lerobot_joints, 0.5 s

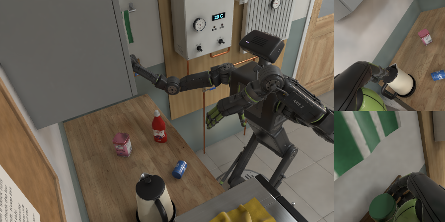R joints 71 36 14 53 -64 -98 120, 415 -756 1224, 20 -80 -56, -97 -24 -1, 46, tips 15 16 124, 21 77 125, 4 76 125, -12 70 122, -28 88 110. L joints 131 45 -83 78 114 -89 2, 471 201 1386, 4 -5 -100, -75 66 -7, 96, tips 15 12 123, 21 -106 124, 4 -106 125, -13 -107 122, -28 -104 102. Torso joints 466. Base. Camera 977 678 2002, -39 -68 -62, -82 56 -9
{"right_j1.pos": 70.7, "right_j2.pos": 36.3, "right_j3.pos": 13.5, "right_j4.pos": 53.5, "right_j5.pos": -64.3, "right_j6.pos": -98.1, "right_j7.pos": 119.6, "right_grip.pos": 48, "right_thumb_x.pos": 14.6, "right_thumb_y.pos": 15.8, "right_thumb_z.pos": 124.3, "right_index_x.pos": 20.6, "right_index_y.pos": 77.5, "right_index_z.pos": 125.4, "right_middle_x.pos": 3.5, "right_middle_y.pos": 76.3, "right_middle_z.pos": 125.5, "right_ring_x.pos": -12.1, "right_ring_y.pos": 69.6, "right_ring_z.pos": 121.6, "right_little_x.pos": -27.7, "right_little_y.pos": 87.6, "right_little_z.pos": 109.8, "left_j1.pos": 130.5, "left_j2.pos": 45.3, "left_j3.pos": -82.5, "left_j4.pos": 77.6, "left_j5.pos": 114.2, "left_j6.pos": -89.0, "left_j7.pos": 1.8, "left_grip.pos": 100, "left_thumb_x.pos": 15.1, "left_thumb_y.pos": 12.0, "left_thumb_z.pos": 123.1, "left_index_x.pos": 21.1, "left_index_y.pos": -105.7, "left_index_z.pos": 124.2, "left_middle_x.pos": 4.0, "left_middle_y.pos": -106.2, "left_middle_z.pos": 125.3, "left_ring_x.pos": -12.5, "left_ring_y.pos": -106.9, "left_ring_z.pos": 121.5, "left_little_x.pos": -28.1, "left_little_y.pos": -104.4, "left_little_z.pos": 102.2, "t1.pos": 466.1, "forward.pos": 0.0, "left.pos": 0.0, "turn_left.pos": 0.0}

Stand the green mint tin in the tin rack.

{"right_j1.pos": 68.3, "right_j2.pos": 36.0, "right_j3.pos": 14.5, "right_j4.pos": 54.9, "right_j5.pos": -63.8, "right_j6.pos": -98.0, "right_j7.pos": 120.2, "right_grip.pos": 33, "right_thumb_x.pos": 16.2, "right_thumb_y.pos": 47.5, "right_thumb_z.pos": 115.5, "right_index_x.pos": 20.2, "right_index_y.pos": 58.8, "right_index_z.pos": 121.5, "right_middle_x.pos": 4.1, "right_middle_y.pos": 63.7, "right_middle_z.pos": 121.8, "right_ring_x.pos": -13.1, "right_ring_y.pos": 67.6, "right_ring_z.pos": 120.6, "right_little_x.pos": -27.8, "right_little_y.pos": 88.6, "right_little_z.pos": 109.7, "left_j1.pos": 130.5, "left_j2.pos": 45.4, "left_j3.pos": -82.5, "left_j4.pos": 77.7, "left_j5.pos": 114.2, "left_j6.pos": -89.0, "left_j7.pos": 1.8, "left_grip.pos": 100, "left_thumb_x.pos": 15.0, "left_thumb_y.pos": 12.0, "left_thumb_z.pos": 123.1, "left_index_x.pos": 21.1, "left_index_y.pos": -105.6, "left_index_z.pos": 124.2, "left_middle_x.pos": 4.0, "left_middle_y.pos": -106.2, "left_middle_z.pos": 125.3, "left_ring_x.pos": -12.6, "left_ring_y.pos": -106.9, "left_ring_z.pos": 121.5, "left_little_x.pos": -28.2, "left_little_y.pos": -104.4, "left_little_z.pos": 102.2, "t1.pos": 466.1, "forward.pos": 0.0, "left.pos": 0.0, "turn_left.pos": 0.0}
